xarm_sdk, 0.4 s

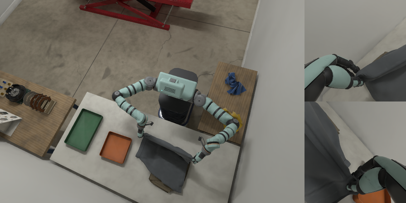R 565 -127 146, 0 0 -100, 100 0 0, 0, tips 13 32 105, 18 43 105, 3 41 105. L 595 314 255, 16 -24 -96, -96 17 -21, 0, tips 14 -38 105, 23 -51 104, 4 -50 106. Base. Camera 713 179 1580, -30 -22 -93, -37 92 -10
right.set_servo_cartesian([564.8, -127.5, 145.8, 179.9, 0.0, 89.8])
right.set_gripper_position(0)
right.move_thumb(13.0, 32.3, 105.4)
right.move_index(17.9, 43.4, 105.3)
right.move_middle(2.8, 40.7, 104.8)
left.set_servo_cartesian([594.6, 313.5, 255.4, -167.9, -11.7, -102.7])
left.set_gripper_position(0)
left.move_thumb(14.2, -38.0, 104.8)
left.move_index(22.8, -50.9, 104.4)
left.move_middle(3.8, -50.0, 105.9)
base.move(0.0, 0.0, 0.0)

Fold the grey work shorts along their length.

right.set_servo_cartesian([563.4, -127.8, 147.0, 179.8, 0.0, 89.8])
right.move_thumb(17.7, 68.8, 83.7)
right.move_index(15.9, 21.6, 92.5)
right.move_middle(4.1, 29.8, 98.3)
left.set_servo_cartesian([593.1, 313.8, 256.8, -167.7, -11.7, -102.7])
left.move_thumb(17.6, -71.4, 85.2)
left.move_index(17.0, -32.9, 96.3)
left.move_middle(4.1, -36.8, 99.5)
base.move(69.2, 0.1, 0.0)
